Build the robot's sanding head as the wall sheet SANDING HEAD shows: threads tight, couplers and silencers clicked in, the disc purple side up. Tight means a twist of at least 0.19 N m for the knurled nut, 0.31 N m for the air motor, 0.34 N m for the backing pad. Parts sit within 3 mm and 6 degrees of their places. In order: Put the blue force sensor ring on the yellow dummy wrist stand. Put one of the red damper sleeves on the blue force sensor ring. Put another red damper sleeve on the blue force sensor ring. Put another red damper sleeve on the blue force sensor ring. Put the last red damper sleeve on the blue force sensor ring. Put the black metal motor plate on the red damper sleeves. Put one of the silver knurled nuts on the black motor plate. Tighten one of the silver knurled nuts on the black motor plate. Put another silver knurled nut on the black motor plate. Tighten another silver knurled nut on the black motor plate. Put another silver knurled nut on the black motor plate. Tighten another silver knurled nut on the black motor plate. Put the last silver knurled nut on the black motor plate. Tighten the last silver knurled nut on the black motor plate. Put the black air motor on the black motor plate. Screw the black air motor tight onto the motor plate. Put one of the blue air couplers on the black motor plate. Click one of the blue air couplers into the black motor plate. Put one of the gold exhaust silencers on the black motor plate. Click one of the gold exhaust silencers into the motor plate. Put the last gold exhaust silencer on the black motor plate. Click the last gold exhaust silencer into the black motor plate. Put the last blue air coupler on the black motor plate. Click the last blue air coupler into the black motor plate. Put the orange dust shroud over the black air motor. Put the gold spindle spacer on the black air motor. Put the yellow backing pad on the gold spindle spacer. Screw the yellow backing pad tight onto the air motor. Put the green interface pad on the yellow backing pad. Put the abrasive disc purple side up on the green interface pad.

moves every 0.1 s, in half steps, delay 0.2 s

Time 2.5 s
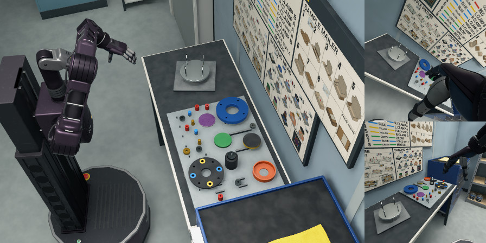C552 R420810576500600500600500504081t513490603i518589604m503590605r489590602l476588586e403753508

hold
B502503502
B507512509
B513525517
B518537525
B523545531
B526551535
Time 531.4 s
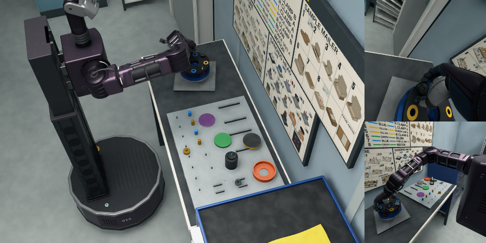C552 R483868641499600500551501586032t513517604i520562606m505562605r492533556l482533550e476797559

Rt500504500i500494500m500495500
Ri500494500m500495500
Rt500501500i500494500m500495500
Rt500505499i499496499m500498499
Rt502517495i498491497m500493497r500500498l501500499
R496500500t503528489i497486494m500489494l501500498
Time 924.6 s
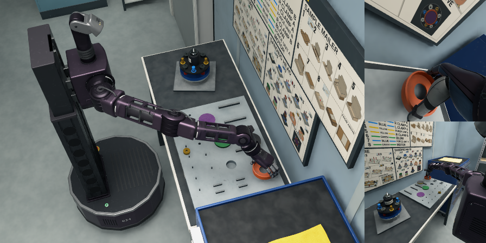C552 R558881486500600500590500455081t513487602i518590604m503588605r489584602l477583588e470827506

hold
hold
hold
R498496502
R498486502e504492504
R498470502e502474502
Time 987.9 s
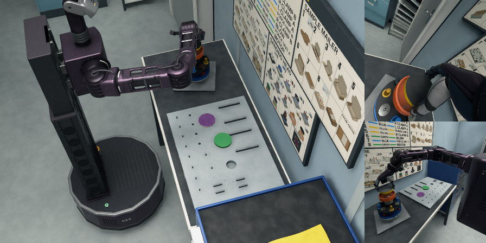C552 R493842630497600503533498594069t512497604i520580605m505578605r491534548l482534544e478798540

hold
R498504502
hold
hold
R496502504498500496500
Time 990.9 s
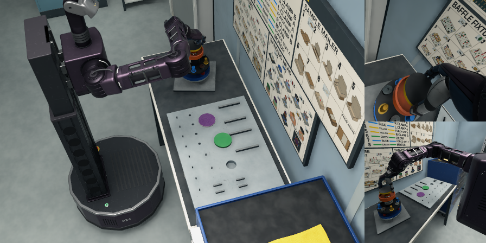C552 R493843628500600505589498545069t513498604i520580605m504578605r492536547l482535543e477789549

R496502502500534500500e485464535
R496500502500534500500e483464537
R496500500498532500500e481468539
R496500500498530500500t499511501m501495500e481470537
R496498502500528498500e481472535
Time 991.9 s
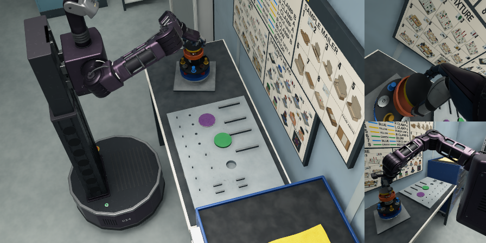C552 R492844628502600504600497504069t510497604i521579605m505579606r492536547l482535543e470776562

R498498502500504502500t503514501i498492500m500494499
R496498502500510500500t503515501e493492513
R496498502500520500500e486484525
R496498502500530500500m500494500e479478534
R496498502500534500500i499491501
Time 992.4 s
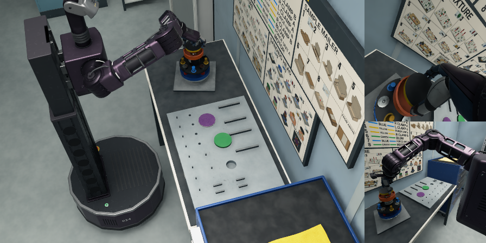C552 R492844628502600504600498499068t512498604i520579605m505578605r492536547l482535543e470776563

R496498500498536500500
R498498500498538500500
R498498502500538500500e479496536
R498498502500538500500e471486540
R496498502500536500500e467482541
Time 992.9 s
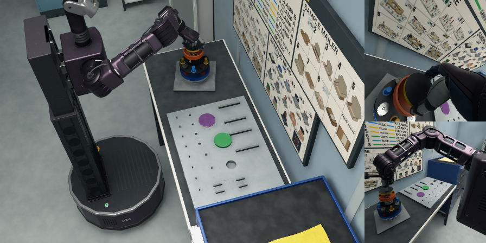C552 R492844628503600503594498466068t512498604i520579605m505578605r492536547l482535543e465774573

R496498502500534500500e469486540
R498500500500532500500e471490536
R498498500500524500500e478496526
Re489498513
R498498500500504500500
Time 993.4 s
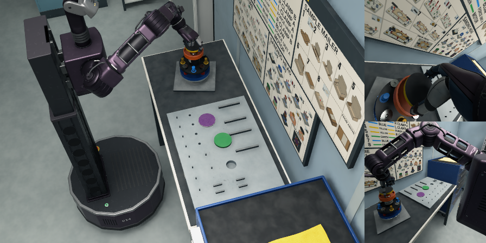C552 R491844628504600502581498441068t512498604i520579605m505578605r492536547l482535543e458771582

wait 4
R500500500
R500500498
hold
hold
Rt501511501i499494501m500496500
Rt500504500i500498500m500499500
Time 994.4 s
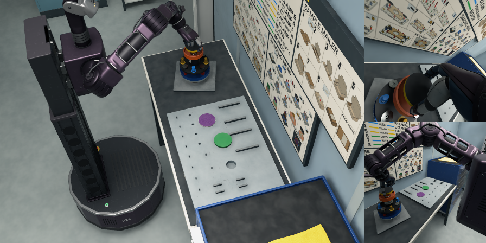C552 R491844628504600502580498440071t512496604i520579605m505578605r492536547l482535543e457771582

Rt500499500i500501500m500501500
Rt500497500i500503500m500504500
R498500500t500496500i500505500m500506500
Rt501494499i500506500m500510500r500500503l500500502
Ri500505499r500499503l500499503
Rt500498500i500504499r500498506l501498505
Rl500499503
Rr500500503l500500503
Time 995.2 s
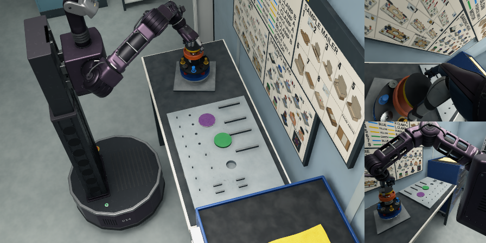C552 R491844628504600502580498440081t513489603i520586605m505589605r492535551l482534546e457771582

R498500500500498500500r500500502l500500501
R502500504498490504500r500500502l501499502
R503500506495482508500e513510491
R502500506496470506500l500500501e522510478
R500500502498458502500e531510460
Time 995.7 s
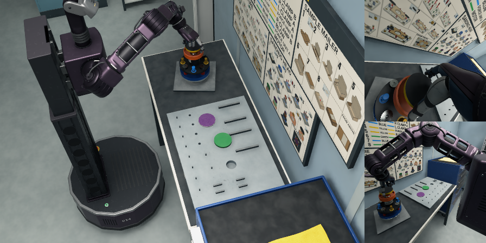C552 R492844629501600501583500445081t513489603i520588605m505589605r492534555l482532550e458771582

R498500500500438502500e545516437
R498500500500422502500e555526420
R500498502502414500500e545520417
R500498502502412498500
R498498502502412500500
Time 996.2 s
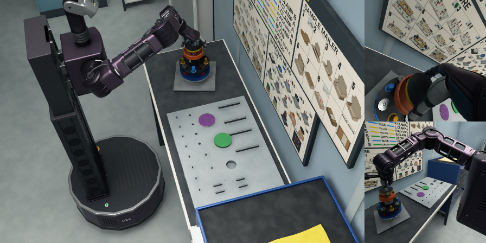C552 R492844629499600499600501498081t513489603i520588605m505589605r492534555l482533550e469776566

R498498502500412500500
R498500500500412500500
R498502500500412500500
R498500502502412502500
R498498502502414502500
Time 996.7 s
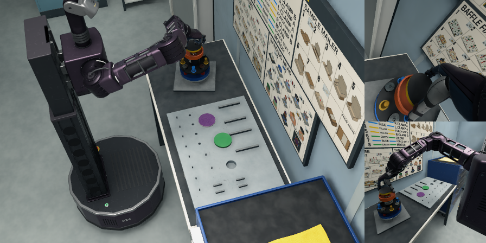C552 R492844629500600499572501569081t513489603i520588605m505589605r492534555l482533550e474779549

R500498502502428500500
R500498502502446500500
R498500502500470500500
hold
hold
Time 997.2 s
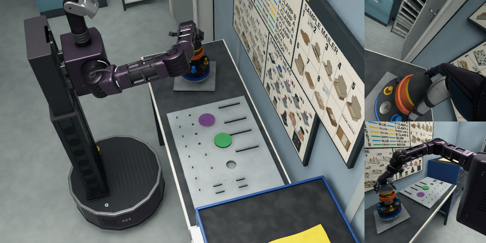C552 R492844630500600500526500597081t513489603i520588605m505589605r492534555l482533550e476786542

hold
hold
hold
R498500504
hold
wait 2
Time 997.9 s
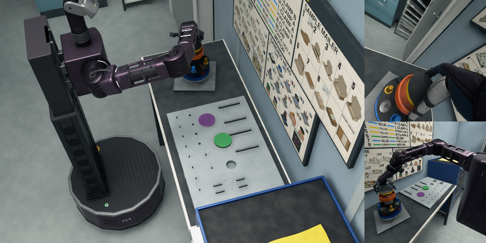C552 R492844630500600500525500597081t513489603i520588605m505589605r492534555l482533550e476787543

Rt500507502i500495501m500495500
Ri500495501
Rt500505501i500496500m500495500
Rt500498500i500503499m500495500
R498500500500502500500m500495500
R498500500500516500500m500495500
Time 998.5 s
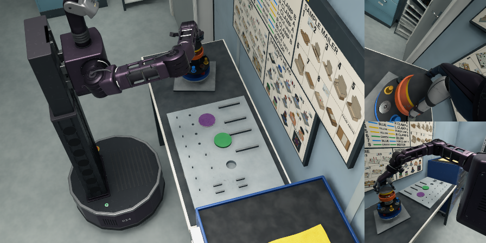C552 R492844630500600500525500597078t513494604i520583606m505584605r492534555l482533550e476787543

R498498500500532500500m501499500e491466509
R496498500500554500500t500509502i500499500m500497500
R496498500500570500500t500516503i500496501m500494500r500500498l500500498
R498500500500578500500t500521503i499493502m500490500l501500498
R498500500500580500500r500500497
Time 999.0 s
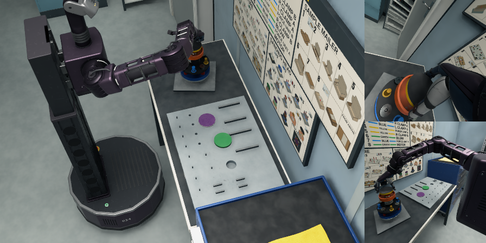C552 R492844630500600500545500589076t513494604i520584606m505581605r492534555l482533550e475781545

R500500500500580500500m500489499l501500498
R500500500500580500500i499494501r500500498
R500500500500580500500r500500498l500500498
R498500500498580500500r500500498l500500498e474490570
R498500500498580500500e470492572
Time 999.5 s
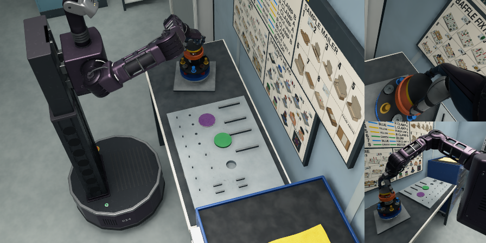C552 R492844629499600500592501540072t513497605i520583606m506580605r492534552l483533547e471776556

R498500500498580498500m499490500r500500498l500500498e476506568
R498500500500580498500e468498570
R498502498500578500500e452484576
R498500498500564500500r500501499l500501499e448480568
R498500500498546500500e458488553
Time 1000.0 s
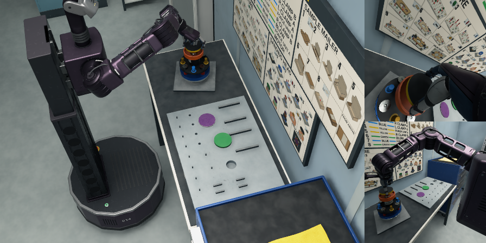C552 R492844629499600500596501471072t513497605i520582606m506580605r492534549l482533544e465775573

R500500498500524498500e475496530
R500500498500510498500e491498511
Rr499501499l500501500
hold
hold
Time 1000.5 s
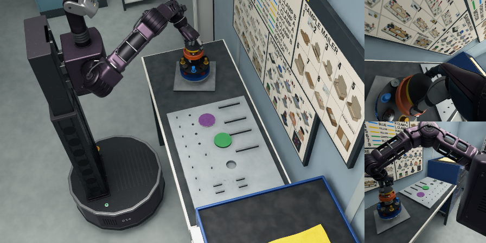C552 R492844629500600501580500440072t513497605i520582606m505580605r492535548l482534543e457772584

Rt500509501i500498500m500495500
Rt500499500i500499500m500499500r501500500l500499500
Rt500498500i500502500m500502500
Rt500497499i500504499m500505500
R498500500t500499500
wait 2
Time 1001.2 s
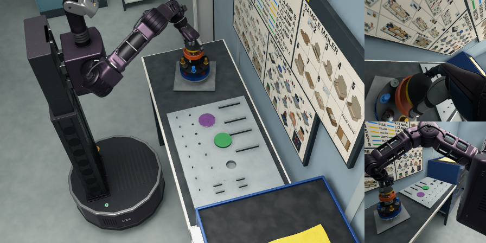C552 R492844629500600500580500440078t513493604i520584606m505584605r492535548l482534543e457772584

Ri500503499
hold
Rt500501500i500503499
Ri500503499
Ri500503499
Ri500503499
Ri500502499
Ri500501500
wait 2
Rt500499500m500502500r500499501
Rt500498500i500502500m500504500r499500503l501499502
Rt500497499i500503499r499499503l501499504
hold
Rr500499504
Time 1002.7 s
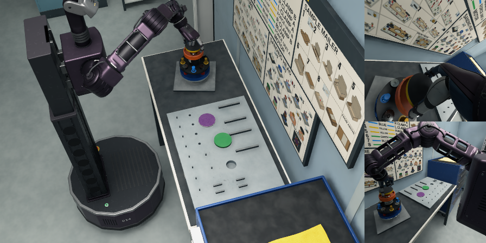C552 R492844629500600500580500440081t513491604i520586605m506588605r492535549l482533544e457772584

R498500500500490500500l500500501
R498500500500472500500r500500504l500500501e518500473
R498498500500450500500i500501500r500500502l500500501e538506449
R498500500500428502500l500500501e554518426
R500498500500414500500l500500501e553518416
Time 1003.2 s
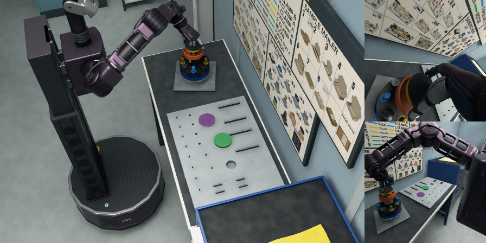C552 R492845629500600500587500451081t513490603i520588605m506589605r491534555l482533548e460772579

R500498502502408500500l500500502
R498498502502408500500
R496498502500408500500
R498500500500406500500
R498500500500406500500
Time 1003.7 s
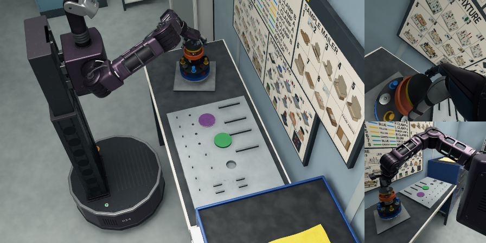C552 R492844630500600500597500524081t513490603i520589604m505589605r491534555l482533550e470774559

R498500500502408500500
R498500502502410502500
R500500502502420502500
R500500502502436500500
R500500502500456500500
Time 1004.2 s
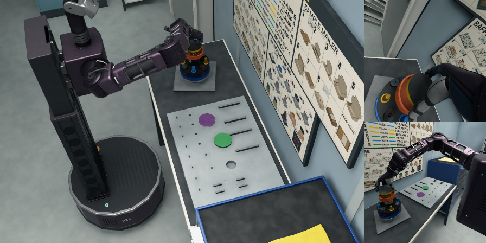C552 R492844630500600499550501587081t513490603i520589604m505589605r491534555l482533550e475781545

R498500502500478500500
hold
hold
hold
Rt500506501i500493501m500495500
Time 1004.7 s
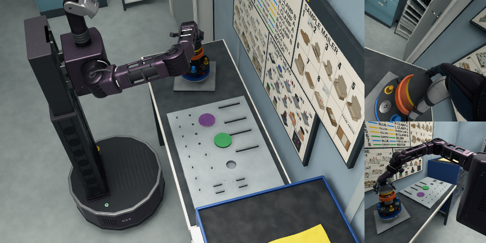C552 R492844630500600500525500597081t513490603i520589604m505589605r491534555l482533550e476785543

hold
Ri500494500m500495500
Rt500499501i500495500m500495500
Ri501500500m500495500
Ri500501500m500495500
R498498502500506500500i500499500m500499500
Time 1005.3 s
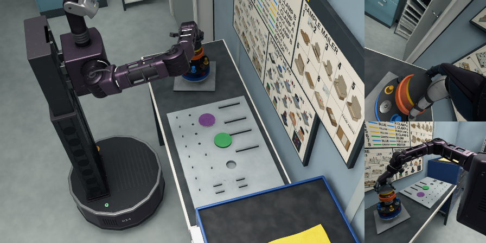C552 R492844630500600500525500597077t513492604i520581605m505582605r491534555l482533550e476785543

R498498500500522500500t500506502i499494501m500497500e491472509
R498498500500542500500t500514503i499491501m500494500r500500498l500500498
R496500500498560500500t500519503i499489501m500491500l501500498
R498500500498574500500r500500497
R498500500500580500500t501517502i499488500m500489499l501500498e489480537
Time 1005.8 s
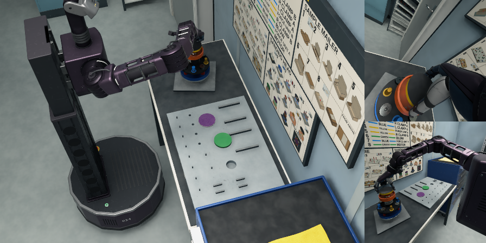C552 R492844630500600500544500590072t513495605i520580605m506580605r491534554l482533549e474778546

R498500500500580498500r500500498e497502538
R498500500500580500500t501516502r500500498l500500498
R498500500500580500500i499489501m499490500r500500498l500500498
R496500500500580500500e477488566
R496500500500580498500r500500498l500501498e472488570
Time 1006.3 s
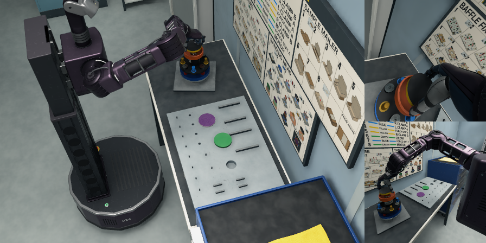C552 R492844630499600500591501542071t513496605i520579605m506579605r492534551l483533546e471776558

R498500500500580500500e479504564
R498500500500580500500e477508564
R496502500498578500500r500501499l500501499e460492573
R496502500498572500500e448480576
R498500500500556500500e451482562
